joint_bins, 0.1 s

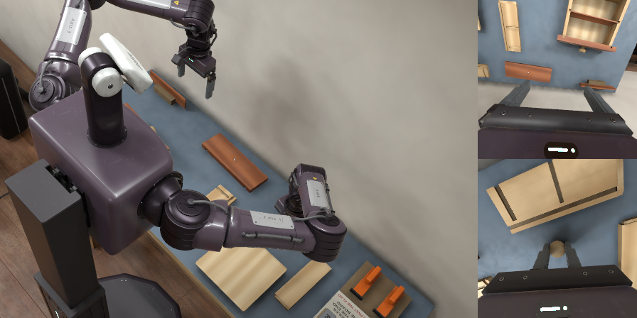R joints 82 49 -111 89 -63 -5 -36, 481 -282 19, 0 0 -100, -25 -97 0, 29. L joints 124 35 -113 99 -84 26 149, 492 171 308, 0 0 -100, 0 100 0, 110. Torso joints 818. Base. Camera -322 -585 1367, 52 35 -78, 68 -72 13

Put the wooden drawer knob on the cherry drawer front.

131 127 129 130 125 129 122 0 128 128 128 128 128 128 128 255 128 128 128 128
